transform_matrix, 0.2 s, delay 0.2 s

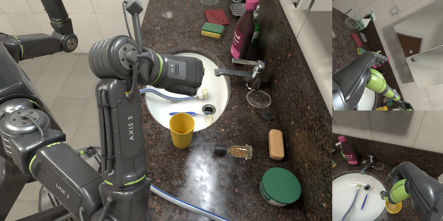R 404 -372 1096, 40 40 -83, 72 -69 2, 19, tips 15 23 124, 15 69 125, 6 43 74, -10 40 66, -21 39 59. L 454 117 1217, 11 -98 17, -98 -8 19, 96, tips 15 12 123, 21 -106 124, 4 -106 125, -13 -107 122, -28 -104 102. Camera 138 -654 1463, 36 50 -79, 77 -63 -5
right matrix: 0.562 0.725 0.400 0.404 0.605 -0.689 0.400 -0.372 0.565 0.017 -0.825 1.096; gripper: 0.019; thumb: 0.015 0.023 0.124; index: 0.015 0.069 0.125; middle: 0.006 0.043 0.074; ring: -0.010 0.040 0.066; little: -0.021 0.039 0.059
left matrix: 0.171 -0.979 0.110 0.454 0.188 -0.078 -0.979 0.117 0.967 0.188 0.171 1.217; gripper: 0.096; thumb: 0.015 0.012 0.123; index: 0.021 -0.106 0.124; middle: 0.004 -0.106 0.125; ring: -0.013 -0.107 0.122; little: -0.028 -0.104 0.102

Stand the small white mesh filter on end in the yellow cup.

right matrix: 0.635 0.757 0.153 0.430 0.708 -0.650 0.277 -0.343 0.309 -0.067 -0.949 1.019; gripper: 0.017; thumb: 0.015 0.024 0.124; index: 0.015 0.070 0.126; little: -0.021 0.039 0.060
left matrix: 0.170 -0.979 0.109 0.454 0.190 -0.076 -0.979 0.117 0.967 0.187 0.173 1.217
